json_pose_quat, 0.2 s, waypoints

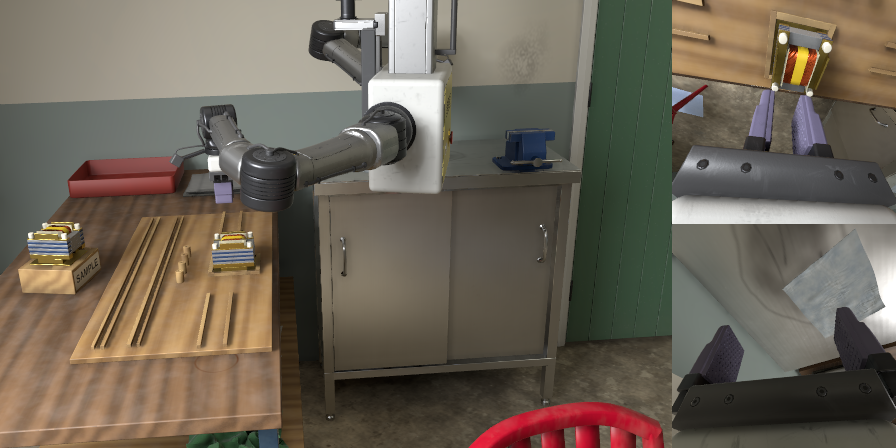R 48 -623 283, 0 0 -100, 0 100 0, 94. L 396 313 200, 0 0 -100, 29 -96 0, 22. Base. Camera -195 1794 703, 20 -92 -35, -98 -21 -2
{"right": {"position": [0.048, -0.623, 0.283], "rotation": [0.000, 0.000, -1.000, 0.000], "gripper": 0.094}, "left": {"position": [0.396, 0.313, 0.200], "rotation": [0.000, 0.989, 0.147, 0.000], "gripper": 0.022}, "base": [0.000, 0.000, 0.000]}

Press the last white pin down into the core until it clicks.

{"left": {"position": [0.401, 0.312, 0.208]}}
